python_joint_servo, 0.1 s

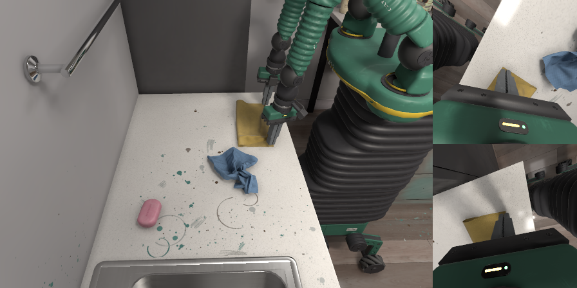R joints -24 43 -6 126 18 5 96, 406 -95 933, 11 0 -99, -99 7 -11, 2. L joints -11 43 -4 126 27 5 92, 423 156 934, 12 0 -99, 93 35 11, 2. Torso joints 787. Base. Camera 643 957 1642, -2 -74 -67, -100 3 0
right.servo_j([-0.413, 0.748, -0.102, 2.207, 0.317, 0.084, 1.669])
right.gripper.move(0.002)
left.servo_j([-0.193, 0.748, -0.075, 2.201, 0.464, 0.081, 1.611])
left.gripper.move(0.002)
torso.move(0.787)
base.move(0.000, 0.000, 0.000)

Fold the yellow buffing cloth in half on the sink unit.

right.servo_j([-0.412, 0.749, -0.099, 2.210, 0.313, 0.072, 1.664])
right.gripper.move(0.000)
left.servo_j([-0.193, 0.749, -0.078, 2.203, 0.472, 0.080, 1.620])
left.gripper.move(0.001)
